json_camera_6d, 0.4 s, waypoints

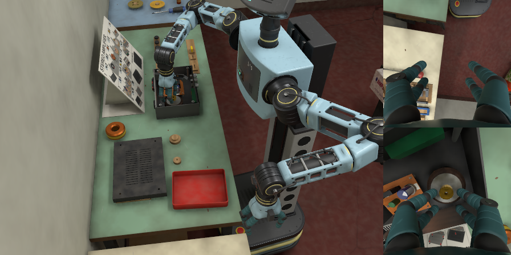R -100 -138 1697, 4 69 73, -24 71 -66, 34, tips 18 -25 131, 19 25 131, -19 25 131, -19 -25 131. L 208 283 1136, 4 69 73, 97 -21 14, 76, tips 19 46 131, 19 -46 131, -19 -46 131, -19 46 132. Base. Camera 2030, -4 -68 -73
{"right": {"position": [-0.100, -0.138, 1.697], "rotation": [0.969, 0.148, -0.196, -0.242, 0.712, -0.659], "gripper": 0.034, "thumb": [0.018, -0.025, 0.131], "index": [0.019, 0.025, 0.131], "middle": [-0.019, 0.025, 0.131], "ring": [-0.019, -0.025, 0.131]}, "left": {"position": [0.208, 0.283, 1.136], "rotation": [-0.245, -0.698, 0.673, 0.969, -0.206, 0.139], "gripper": 0.076, "thumb": [0.019, 0.046, 0.131], "index": [0.019, -0.046, 0.131], "middle": [-0.019, -0.046, 0.131], "ring": [-0.019, 0.046, 0.132]}, "base": [0.000, 0.000, 0.000]}

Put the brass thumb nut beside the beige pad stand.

{"right": {"position": [-0.085, -0.148, 1.706], "rotation": [0.180, 0.711, -0.680, -0.983, 0.158, -0.095], "gripper": 0.034, "thumb": [0.018, -0.025, 0.131], "index": [0.019, 0.025, 0.131], "middle": [-0.019, 0.024, 0.131], "ring": [-0.019, -0.025, 0.131]}, "left": {"position": [0.208, 0.283, 1.136], "rotation": [-0.245, -0.697, 0.674, 0.969, -0.205, 0.140], "gripper": 0.075, "thumb": [0.019, 0.046, 0.130], "index": [0.019, -0.046, 0.131], "middle": [-0.019, -0.046, 0.130], "ring": [-0.019, 0.046, 0.132]}, "base": [0.000, 0.000, 0.000]}
